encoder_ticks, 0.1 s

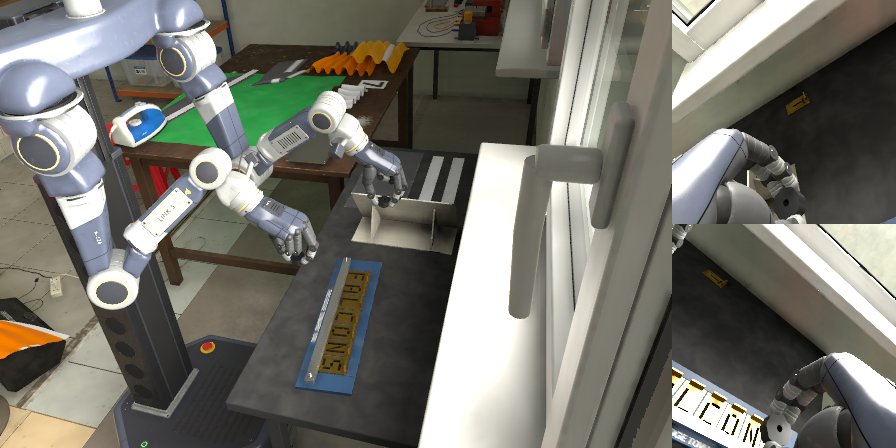R joints -13 6 -18 122 -18 -88 24, 422 -73 924, 12 0 -99, 99 3 12, 21, tips 14 27 124, 24 63 125, 6 63 125, -10 43 56, -22 42 51. L joints -4 25 -5 100 -10 -89 18, 536 169 915, 0 0 -100, -98 -20 0, 21, tips 15 -29 124, 24 -64 125, 6 -65 126, -10 -43 56, -22 -42 51. Torso joints 598. Base. Camera 794 -833 1579, -29 77 -57, 95 30 -7
1895,2111,1848,3438,1838,1050,2319,21,14,27,124,24,63,125,6,63,125,-10,43,56,-22,42,51,2002,2328,1987,3183,1930,1032,2252,21,15,-29,124,24,-64,125,6,-65,126,-10,-43,56,-22,-42,51,598,0,0,2048

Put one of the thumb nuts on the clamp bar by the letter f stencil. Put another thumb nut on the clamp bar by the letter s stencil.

1895,2111,1848,3438,1837,1050,2319,6,16,38,121,23,57,123,6,58,123,-10,43,56,-21,41,52,1992,2301,1983,3192,1906,1042,2288,6,15,-41,121,23,-58,124,6,-60,124,-10,-43,56,-22,-42,51,598,0,0,2048
